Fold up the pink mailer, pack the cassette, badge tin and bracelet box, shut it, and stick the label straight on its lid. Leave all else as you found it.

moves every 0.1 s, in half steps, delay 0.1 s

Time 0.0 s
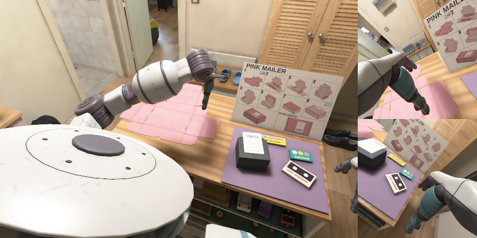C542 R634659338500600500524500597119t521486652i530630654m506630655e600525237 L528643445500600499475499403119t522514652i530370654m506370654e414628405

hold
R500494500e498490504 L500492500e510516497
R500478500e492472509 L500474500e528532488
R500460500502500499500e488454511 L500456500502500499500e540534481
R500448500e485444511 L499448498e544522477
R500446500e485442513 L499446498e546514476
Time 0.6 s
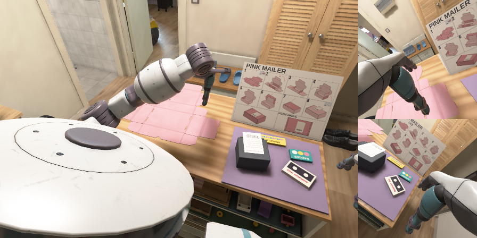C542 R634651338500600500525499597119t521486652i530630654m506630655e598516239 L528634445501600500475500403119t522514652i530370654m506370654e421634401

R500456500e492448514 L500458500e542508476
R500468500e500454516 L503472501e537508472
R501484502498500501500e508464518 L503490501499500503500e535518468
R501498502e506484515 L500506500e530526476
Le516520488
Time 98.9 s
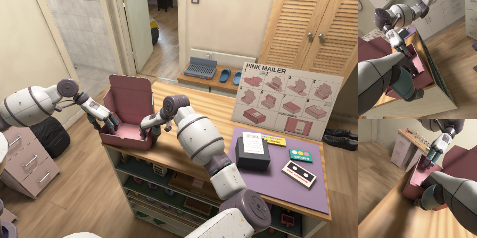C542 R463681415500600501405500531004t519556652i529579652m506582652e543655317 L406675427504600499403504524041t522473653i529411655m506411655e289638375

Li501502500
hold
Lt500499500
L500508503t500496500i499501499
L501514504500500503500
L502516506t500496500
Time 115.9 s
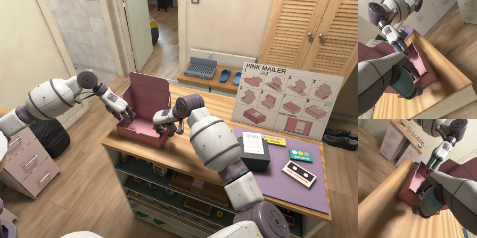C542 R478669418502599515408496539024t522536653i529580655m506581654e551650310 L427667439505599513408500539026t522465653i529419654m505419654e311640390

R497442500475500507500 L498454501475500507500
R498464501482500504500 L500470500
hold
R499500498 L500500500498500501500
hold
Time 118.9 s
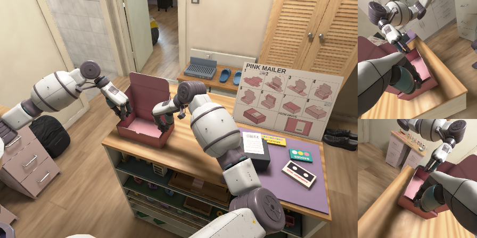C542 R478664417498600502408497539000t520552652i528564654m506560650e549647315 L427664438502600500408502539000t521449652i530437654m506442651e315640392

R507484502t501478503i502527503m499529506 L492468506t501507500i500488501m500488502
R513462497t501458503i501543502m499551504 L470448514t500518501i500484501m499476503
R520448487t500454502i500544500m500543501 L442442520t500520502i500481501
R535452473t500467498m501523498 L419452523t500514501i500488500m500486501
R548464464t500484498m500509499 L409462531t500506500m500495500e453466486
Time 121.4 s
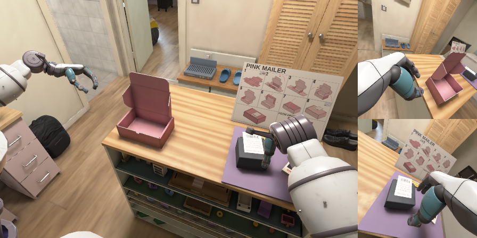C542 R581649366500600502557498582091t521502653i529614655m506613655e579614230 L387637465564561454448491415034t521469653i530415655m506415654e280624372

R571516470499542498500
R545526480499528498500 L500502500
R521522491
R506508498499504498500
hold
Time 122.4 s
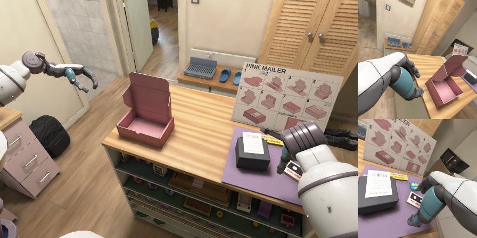C542 R594651362502600502575498567091t521502653i529614655m506613655e581612228 L388637465565560454449491415034t521469653i530415655m506415654e282624372

B517473500
B519471500
B518472500
B515475500
B511482500
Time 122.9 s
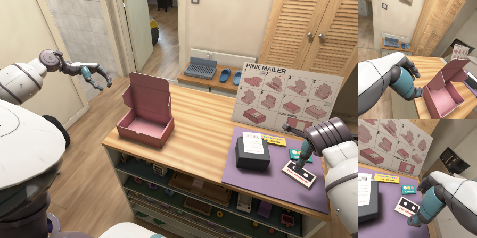C542 R612653365501600501575498567091t521502653i529614655m506613655e598612231 L407638468565561454449490415034t521469653i530415655m506415654e299624375

B506491500
hold
hold
hold
hold
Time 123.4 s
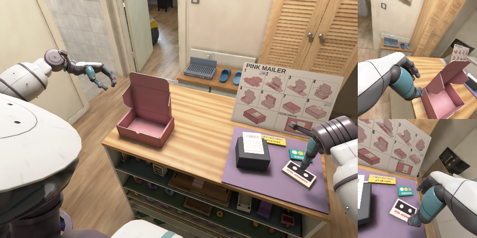C542 R614652366501600501575498567091t521502653i529614655m506613655e601612232 L409638469565561454449490415034t521469653i530415655m506415654e302624376

hold
hold
hold
hold
hold
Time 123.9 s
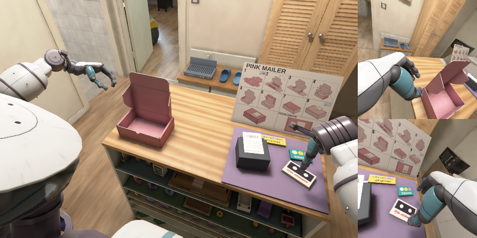C542 R614652366501600501575498567091t521502653i529614655m506613655e601612232 L409638469565561454449490415034t521469653i530415655m506415654e302624376

R500504500
R498524501
R497546502
R494556502
R494556502
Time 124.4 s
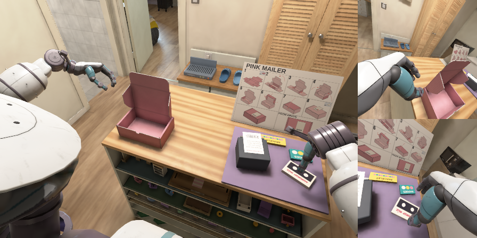C542 R614660366501600501575498567091t521502653i529614655m506613655e600614231 L409638469565561454449490415034t521469653i530415655m506415654e302624376

R494556502
R498556501
R498554501
R500554500
R500544500
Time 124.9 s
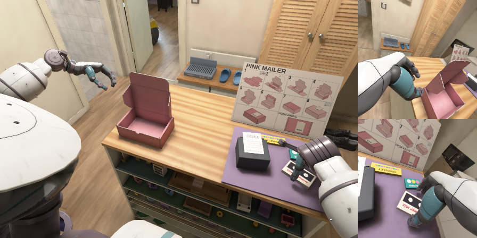C542 R613675366501600501575498567091t521502653i529614655m506613655e600618232 L409638469565561454449490415034t521469653i530415655m506415654e302624376

R500530500
R500514500
hold
hold
hold
R500502500t500501500m500498500
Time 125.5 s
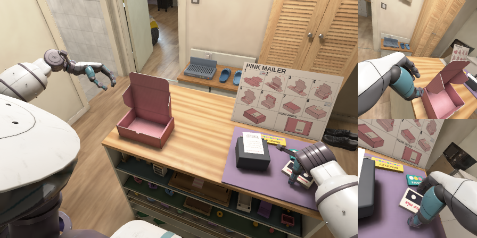C542 R613679366501600501575499567091t521502653i529614655m506613655e599619232 L409638469565561454449490415034t521469653i530415655m506415654e302624376

R500500500t500505500i500496500m500495500
R500498500t500508500i500493500m500491500
Rt500511500i500490500m500490500
Rt500511500i500490500m500489500
Rt500510500i500489500m500489500
Rt500510500i500490500m500495500
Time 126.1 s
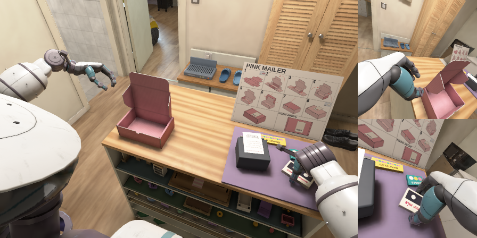C542 R613678366501600501575498567068t521513653i529602655m506600655e599619232 L409638469565561454449490415034t521469653i530415655m506415654e302624376

Rt500498500i501500500m500501500
Rt500504500i500499500m500498499
Rt501510499i500495499m500496499
Rt501515499i500491499m500494499
hold
Rt501516499i500491499m500493499
hold
Ri500491499
hold
R502500499
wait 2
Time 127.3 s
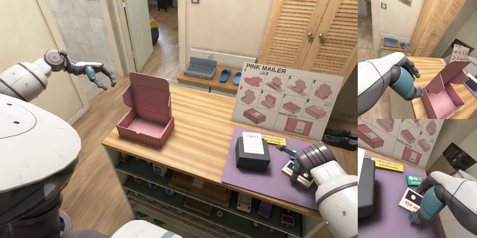C542 R613678366501600501575498567064t522514653i530598655m506598655e599619231 L409638469565561454449490415034t521469653i530415655m506415654e302624376

hold
R500478500
R500454500
R500430500
R499426498
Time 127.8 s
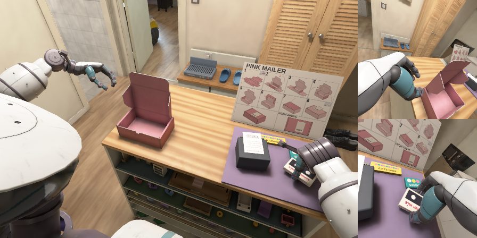C542 R613670366501600502575498567064t522514653i530598655m506598655e600616231 L409638469565561454449490415034t521469653i530415655m506415654e302624376

R500450500
R500484500
hold
R500500500
R500492500
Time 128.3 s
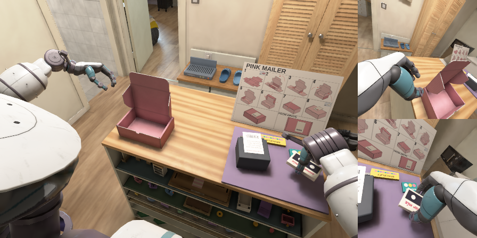C542 R613664366501600501575498567064t522514653i530598655m506598655e600615231 L409638469565561454449490415034t521469653i530415655m506415654e302624376

R496452501e504484505
R490414503500498500500
R468418508500486500500
R444450513500474500500t499516499
R426478520500468500500
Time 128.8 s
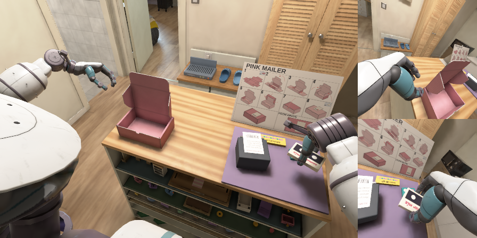C542 R606648368501600502568498574064t522514653i530598655m506598655e601612233 L409638469565561454449490415034t521469653i530415655m506415654e302624376

R417492524500464500500
R412500524500462500500
R410500525500460500500
R409500523498460501500
R412500524500462503500
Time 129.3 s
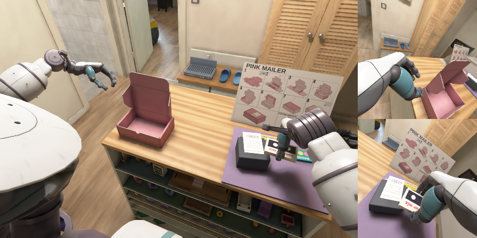C542 R583647374502600502538498593064t521514653i530598655m506598655e601618239 L409638469565561454449490415034t521469653i530415655m506415654e302624376

R412498524500462503500
R412498524501460502500e498522540
R412500524501462502500t501515499e498524542
R412500524500462503500e495528552
R409500523498462501500
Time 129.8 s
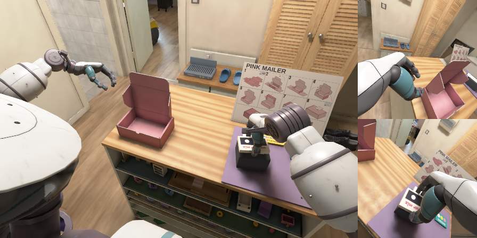C542 R559647380500600502502498600064t521514653i530598655m506598655e600625251 L409638469565561454448490415034t521469653i530415655m506415654e302624376

R410498525500462500500
R410500525501460502500
R412498524500460503500
R413498522498462501500
R412500524500462500500
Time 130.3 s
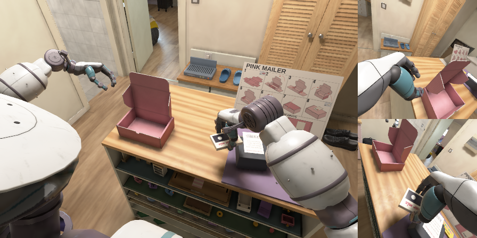C542 R534647386500600502466498594064t521514653i530598655m506598655e597634269 L409638469565561454448490415034t521469653i530415655m506415654e302624376

R410498525501462502500
R412500524500462503500
R412498524500462500500e473516579
R412498524500462500500e470512582
R412498524500462500500e466514583
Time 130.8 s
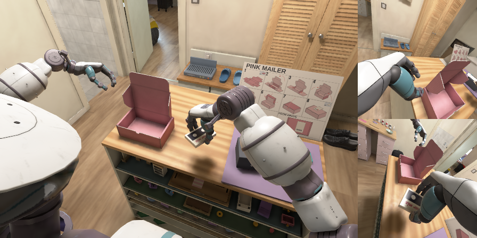C542 R510646393499600502435498576064t521514653i530598655m506598655e590639291 L409638469565561454448490415034t521469653i530415655m506415654e302624376

R411502527498464501500e460516582
R410502531500470503500e454514584
R408504535501476502500
R403510538
R401510545500496500500
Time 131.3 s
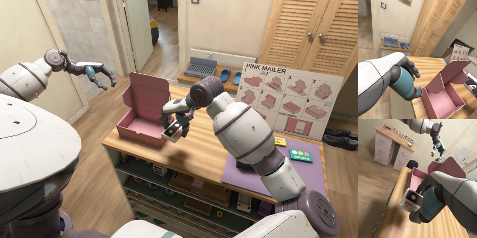C542 R485648402498600501418498558064t521514653i530598655m506598655e577643314 L409638469565561454448490415034t521469653i530415655m506415654e302624376

R400512551
R401512552
R408514557
R417518563
R435520569
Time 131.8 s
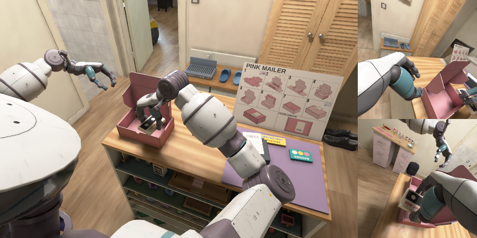C542 R459652416499600500418499557064t521514653i530598655m506598655e559645335 L409638469565561454448490415034t521469653i530415655m506415654e302624376

R453520576
R463522580
R471522576t502516499i499491499m501493499
R484514548
R495506517
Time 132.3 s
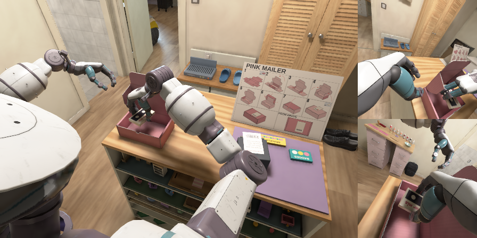C542 R449657435499600500418499557064t522514654i529598655m506598655e545644346 L409638469565561454449490415034t521469653i530415655m506415654e302624376

hold
hold
hold
R501500502
hold
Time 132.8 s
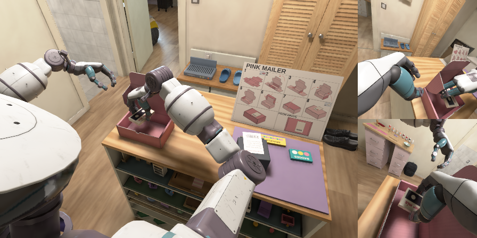C542 R450657435498600501418498557064t522514654i529598655m506598655e545645346 L409638469565561454449490415034t521469653i530415655m506415654e302624376

R501500502
hold
Rt500516498
hold
hold
R500524500e505506493
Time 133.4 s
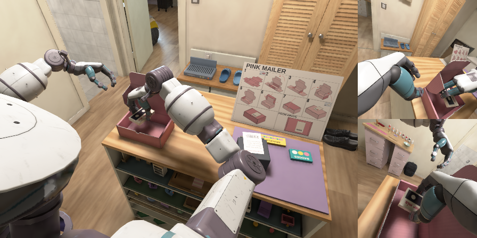C542 R450657435498600501418498557064t522514653i529598655m506598655e545645346 L409638469565561454449490415034t521469653i530415655m506415654e302624376

R502550499
R502564499
R500564500
R500564500
R500560500
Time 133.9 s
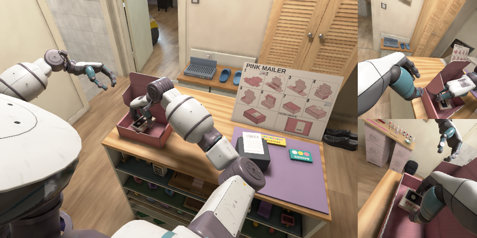C542 R450673435498600501418498557064t522514653i529598655m506598655e545652341 L409638469565561454449490415034t521469653i530415655m506415654e302624376

R500544500
R500530500t499515499i500491499
R502514499
hold
hold
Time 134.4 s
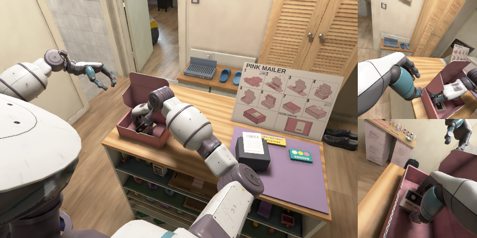C542 R450680435498600501418498557064t521514653i529598655m506598655e545655339 L409638469565561454449490415034t521469653i530415655m506415654e302624376

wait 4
R499500498
hold
hold
hold
Rt500508500i500496500m500497500
Rt500499500i500499500m500499500
Ri500501500m500501500
hold
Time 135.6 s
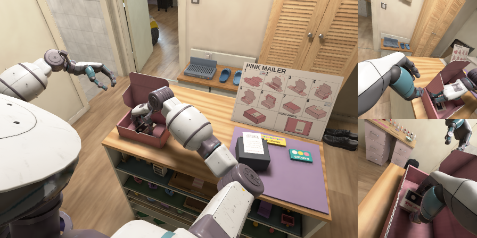C542 R450680435498600501418498557067t521511653i530599655m506599655e545655339 L409638469565561454449490415034t521469653i530415655m506415654e302624376

Rt500500499i500501500m500501500
Rt500499500i500501500m500501500
Rt500496500i500505500m500506500
Rt500492501i500509500m500510500
Rt500495500i500509500
Rt501499500m500505499
hold
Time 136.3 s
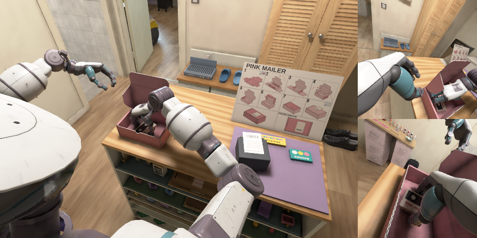C542 R450680435498600501418498557084t521505653i530609655m506610655e545655339 L409638469565561454449490415034t521469653i530415655m506415654e302624376

hold
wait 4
R499462498t500503500i500497500m500497500
R499422498t500507500m500498500
R498404497t500502500i500499500e509452524
R500410490t500503500i500499500m500499500
